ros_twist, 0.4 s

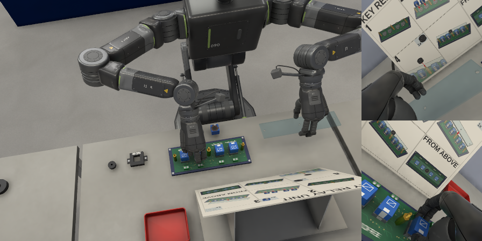R 514 -182 44, 2 -1 -100, 100 0 2, 22, tips 15 29 124, 24 66 125, 6 66 125, -10 43 56, -22 42 51. L 503 154 102, 0 -1 -100, -100 0 0, 48, tips 16 -14 124, 23 -78 125, 6 -78 126, -10 -43 56, -22 -41 51. Base. Camera 940 -234 923, -54 1 -84, 14 99 -8

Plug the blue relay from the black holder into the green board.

right_twist: {linear: {x: 0.002, y: 0.001, z: 0.009}, angular: {x: 0.00, y: 0.00, z: 0.00}}
right_gripper: {position: 0.007}
right_thumb: {thumb_x: 0.000, thumb_y: 0.000, thumb_z: 0.000}
right_index: {index_x: 0.000, index_y: 0.000, index_z: 0.000}
right_middle: {middle_x: 0.000, middle_y: 0.000, middle_z: 0.000}
right_ring: {ring_x: 0.000, ring_y: 0.000, ring_z: 0.000}
right_little: {little_x: 0.000, little_y: 0.000, little_z: 0.000}
left_twist: {linear: {x: 0.001, y: 0.000, z: 0.000}, angular: {x: 0.00, y: 0.00, z: 0.00}}
left_gripper: {position: 0.034}
left_thumb: {thumb_x: 0.000, thumb_y: 0.000, thumb_z: 0.000}
left_index: {index_x: 0.000, index_y: 0.000, index_z: 0.000}
left_middle: {middle_x: 0.000, middle_y: 0.000, middle_z: 0.000}
left_ring: {ring_x: 0.000, ring_y: 0.000, ring_z: 0.000}
left_little: {little_x: 0.000, little_y: 0.000, little_z: 0.000}
cmd_vel: {linear: {x: 0.000, y: 0.000}, angular: {z: 0.000}}
